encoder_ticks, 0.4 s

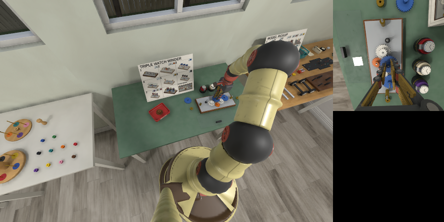R joints 27 21 34 85 0 40 54, 559 -267 79, 0 0 -100, 99 14 0, 13. Torso joints 254. Base. Camera 43 182 887, 47 -4 -88, -9 -100 0
2355,2290,2430,3012,2053,2505,2667,13,254,0,0,2048

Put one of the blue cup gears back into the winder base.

2355,2296,2434,3011,2054,2497,2667,9,254,0,0,2048
